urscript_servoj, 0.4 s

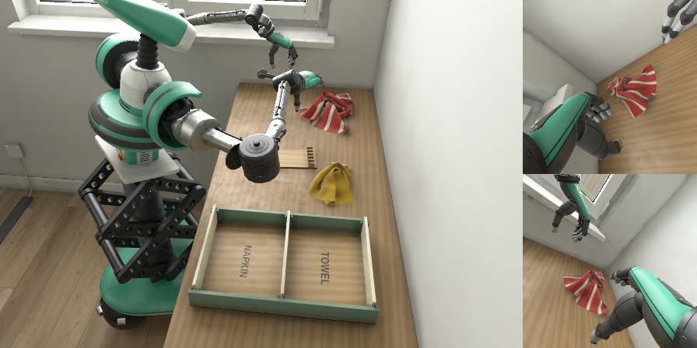R joints 118 81 -96 128 66 -43 37, 539 -206 203, 36 15 -92, 85 36 39, 96, tips 15 -12 123, 21 106 124, 4 106 125, -13 107 122, -28 104 102. L joints 107 31 -79 88 75 -71 31, 613 28 198, 0 0 -100, -88 48 0, 49, tips 15 -15 124, 21 -79 125, 4 -79 125, -13 -79 122, -27 -81 109. Torso joints 177. Base. Camera -325 -1186 975, 43 62 -66, 82 -57 0
servoj([2.0532, 1.4135, -1.6790, 2.2292, 1.1561, -0.7432, 0.6419]) # right
rq_move(0) # right
set_thumb([0.015, -0.012, 0.123]) # right
set_index([0.021, 0.106, 0.124]) # right
set_middle([0.004, 0.106, 0.125]) # right
set_ring([-0.013, 0.107, 0.122]) # right
set_little([-0.028, 0.104, 0.102]) # right
servoj([1.8652, 0.5385, -1.3851, 1.5365, 1.3150, -1.2358, 0.5339]) # left
rq_move(125) # left
set_thumb([0.015, -0.015, 0.124]) # left
set_index([0.021, -0.079, 0.125]) # left
set_middle([0.004, -0.079, 0.125]) # left
set_ring([-0.013, -0.079, 0.122]) # left
set_little([-0.027, -0.081, 0.109]) # left
set_torso([0.177])
set_base([0.000, 0.000, 0.0000])

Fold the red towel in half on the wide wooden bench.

servoj([2.0073, 1.4025, -1.7013, 2.1457, 1.1981, -0.6393, 0.5259]) # right
set_thumb([0.015, -0.008, 0.124]) # right
set_index([0.021, 0.101, 0.125]) # right
set_middle([0.004, 0.101, 0.125]) # right
set_ring([-0.013, 0.102, 0.122]) # right
set_little([-0.028, 0.101, 0.104]) # right
servoj([1.8406, 0.5035, -1.3977, 1.4950, 1.2907, -1.2079, 0.5301]) # left
rq_move(128) # left
set_thumb([0.015, -0.016, 0.124]) # left
set_middle([0.004, -0.078, 0.125]) # left
set_base([0.000, 0.000, -0.0002])
